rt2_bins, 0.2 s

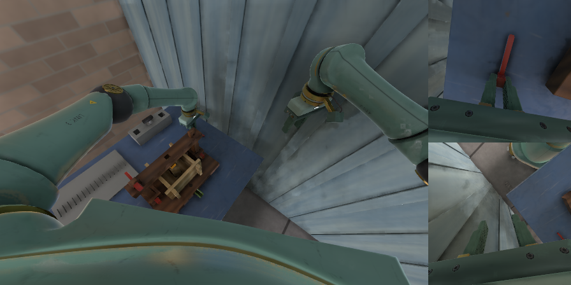R 473 -199 232, 0 0 -100, -57 82 0, 45. L 569 204 16, 0 0 -100, -92 40 0, 13. Base. Camera 118 12 613, 54 9 -84, 17 -99 0

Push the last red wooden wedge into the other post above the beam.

0 128 128 128 128 128 128 152 128 128 136 128 128 128 255 128 128 128
